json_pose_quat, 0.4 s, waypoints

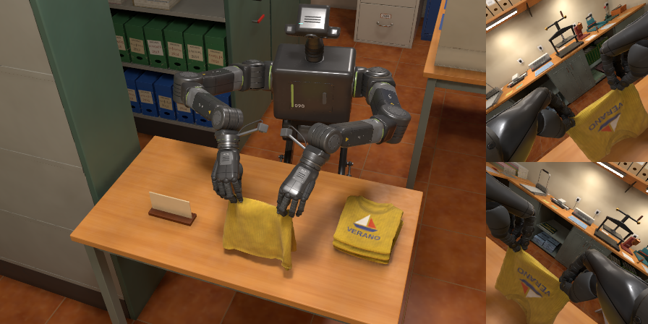R 687 -136 249, 16 18 -97, 99 2 17, 0, tips 15 39 123, 22 49 125, 5 51 126, -11 43 119, -28 49 109. L 711 -3 249, 10 -22 -97, -93 32 -17, 0, tips 18 -40 124, 23 -54 127, 6 -53 125, -13 -47 122, -27 -49 109. Base. Camera 1717 157 1260, -75 -20 -64, -22 98 -5
{"right": {"position": [0.687, -0.136, 0.249], "rotation": [0.006, -0.691, -0.712, -0.122], "gripper": 0.000, "thumb": [0.015, 0.039, 0.123], "index": [0.022, 0.049, 0.125], "middle": [0.005, 0.051, 0.126], "ring": [-0.011, 0.043, 0.119], "little": [-0.028, 0.049, 0.109]}, "left": {"position": [0.711, -0.003, 0.249], "rotation": [0.024, 0.570, -0.812, 0.119], "gripper": 0.000, "thumb": [0.018, -0.040, 0.124], "index": [0.023, -0.054, 0.127], "middle": [0.006, -0.053, 0.125], "ring": [-0.013, -0.047, 0.122], "little": [-0.027, -0.049, 0.109]}, "base": [0.000, 0.000, 0.000]}

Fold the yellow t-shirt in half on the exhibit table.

{"right": {"position": [0.688, -0.135, 0.248], "thumb": [0.021, 0.080, 0.098], "index": [0.018, 0.023, 0.111], "middle": [0.005, 0.036, 0.118], "ring": [-0.011, 0.042, 0.119]}, "left": {"position": [0.710, -0.001, 0.248], "thumb": [0.022, -0.084, 0.097], "index": [0.017, -0.023, 0.111], "middle": [0.005, -0.041, 0.119], "ring": [-0.012, -0.048, 0.122]}}
